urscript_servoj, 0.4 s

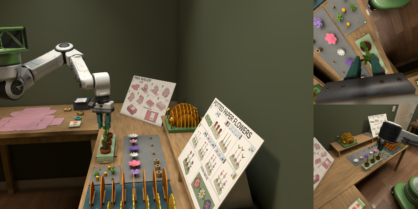R joints 3 107 99 135 84 72 38, 536 -347 955, 0 0 -100, -12 99 0, 30. Torso joints 374. Base. Camera -579 -1016 1445, 90 32 -29, 33 -94 -1
servoj([0.0476, 1.8744, 1.7309, 2.3483, 1.4600, 1.2519, 0.6706])
rq_move(172)
set_torso([0.374])
set_base([0.000, 0.000, 0.0000])

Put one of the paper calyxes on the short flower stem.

servoj([0.0565, 1.8544, 1.7642, 2.3542, 1.4992, 1.2413, 0.6563])
rq_move(175)
set_base([0.000, 0.000, -0.0001])
